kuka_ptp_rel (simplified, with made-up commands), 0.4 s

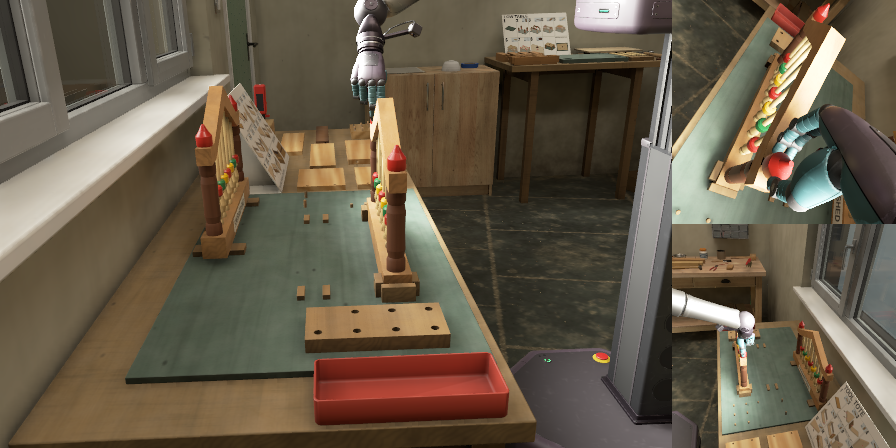R joints 55 87 61 73 137 -57 94, 562 -114 267, -2 -10 -99, 12 99 -11, 22, tips 14 26 124, 24 63 125, 7 64 126, -11 43 56, -22 42 51. Torso joints 928. Base. Camera 678 1236 510, -1 -94 -35, -100 2 -3

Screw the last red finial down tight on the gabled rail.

PTP_REL {A1 1.23, A2 -3.09, A3 -3.34, A4 5.35, A5 -0.21, A6 10.74, A7 13.38}
GRIP(24.6)
SET_thumb({thumb_x -3.6, thumb_y -22.5, thumb_z 5.9})
SET_index({index_x 1.3, index_y 9.7, index_z 2.2})
SET_middle({middle_x 0.7, middle_y 13.3, middle_z 4.0})
